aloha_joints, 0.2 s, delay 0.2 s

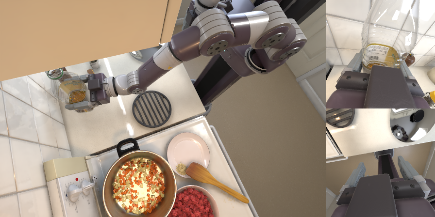R joints -42 9 7 124 0 39 42, 287 12 224, 0 0 -100, 0 -100 0, 94. L joints -7 62 18 63 -7 -43 7, 768 86 171, 96 -20 -17, -19 -98 6, 80. Torso joints 829. Camera 643 380 706, -26 -25 -93, -91 38 16
[-0.120, 1.082, 0.312, 1.099, -0.118, -0.753, 0.127, 0.85, -0.730, 0.164, 0.127, 2.173, 0.000, 0.679, 0.730, 1.00, 0.829]

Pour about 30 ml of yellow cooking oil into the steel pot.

[-0.151, 0.877, 0.412, 1.310, 0.067, -0.871, 0.254, 0.75, -0.729, 0.165, 0.127, 2.172, -0.001, 0.678, 0.730, 1.00, 0.829]
